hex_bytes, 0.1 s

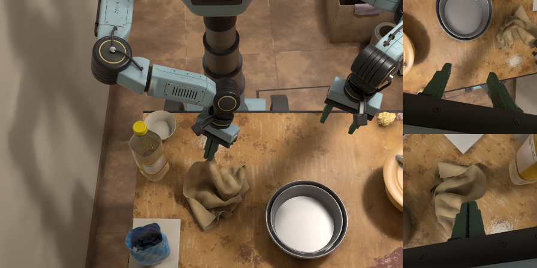R -69 1326 612, -26 89 -38, -84 -1 55, 2. L 250 1121 592, -20 97 -10, -91 -15 38, 60. Camera 1468, -6 89 45, 100 7 0

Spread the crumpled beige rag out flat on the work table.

83B8016EA82C7FC7E1FFF7C58168817AF8778C0749
